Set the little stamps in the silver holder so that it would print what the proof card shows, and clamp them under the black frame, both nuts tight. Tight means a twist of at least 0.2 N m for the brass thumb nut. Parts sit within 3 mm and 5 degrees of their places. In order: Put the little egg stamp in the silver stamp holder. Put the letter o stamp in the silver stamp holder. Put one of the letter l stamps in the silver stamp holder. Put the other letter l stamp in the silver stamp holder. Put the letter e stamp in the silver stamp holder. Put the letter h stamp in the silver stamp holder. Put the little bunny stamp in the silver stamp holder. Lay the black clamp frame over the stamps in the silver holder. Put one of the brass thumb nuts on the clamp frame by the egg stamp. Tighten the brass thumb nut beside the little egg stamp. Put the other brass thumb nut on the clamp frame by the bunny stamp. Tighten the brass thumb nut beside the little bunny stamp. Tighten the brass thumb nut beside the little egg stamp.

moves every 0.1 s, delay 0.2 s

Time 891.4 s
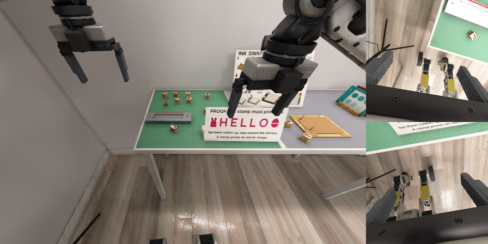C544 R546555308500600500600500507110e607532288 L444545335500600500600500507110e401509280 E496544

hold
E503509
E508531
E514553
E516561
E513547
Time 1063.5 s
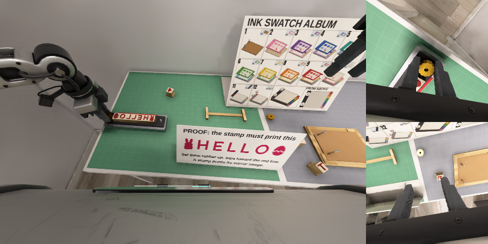C559 R593546312500600500600500498047e628519255 L430595312500600500484500599024e378521265 E500559

L501500501500544500500
L501500501500544500500
Re499500500 L501500501500541500500e501497502
L500500501499525500500
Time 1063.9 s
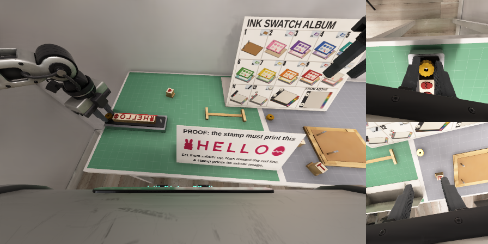C559 R593546312500600500600500498047e628520255 L430595313500600500546500589024e378522266 E500559

L500500500499509500500
hold
hold
L500500500500500500515
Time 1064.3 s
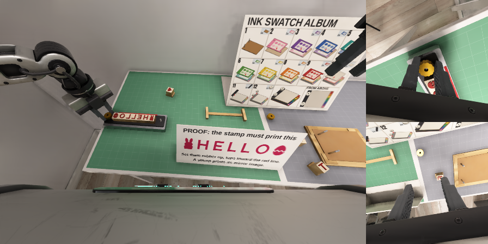C559 R593545312500600500600500498047e628519255 L430594313500600500565500576024e378520266 E500559

L500500500500500500510
hold
hold
L500500500500497500500
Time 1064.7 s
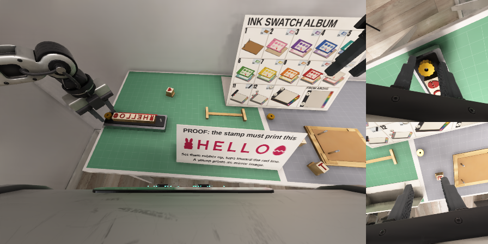C559 R593545312500600500600500498047e628519255 L430594313500600500565500576034e378520266 E500559

L499500499500482500500
L499500498500466500500
L499500498500458500500
L500501498500457500500
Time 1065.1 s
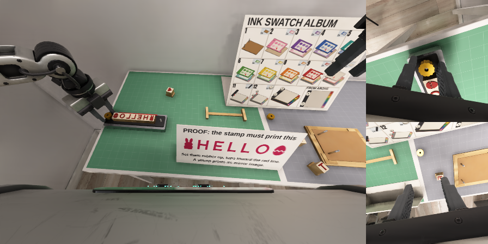C559 R593545312500600500600500498047e628519255 L430594313500600500544500590034e378521266 E500559

L500500498500457501500e500498500
Re500501501 L500500498500457501500
L501500499501456500500
L501501498500459500500
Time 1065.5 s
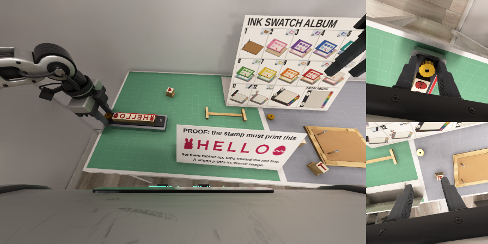C559 R593546312500600500600500498047e628519255 L430594312499600499481500598034e378521265 E500559

L501500499500475500500
L500499500500491500500
L500500500
L500500500
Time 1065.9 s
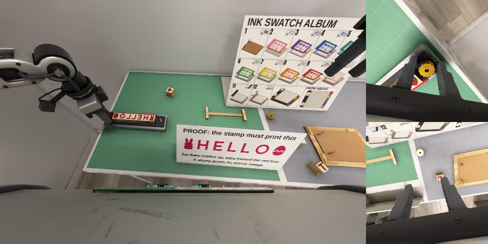C559 R593546312500600500600500498047e628519255 L430594311500600500445500584034e378522265 E500559

L500500500500500500496
hold
L500500500500500500496
hold
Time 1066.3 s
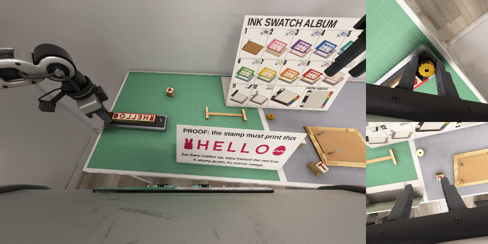C559 R593546312500600500600500498047e628519255 L430594311500600500445500583030e378522265 E500559

L500500500500500500496
hold
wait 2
L500500500500518500496
L500500501500536500500e500497500
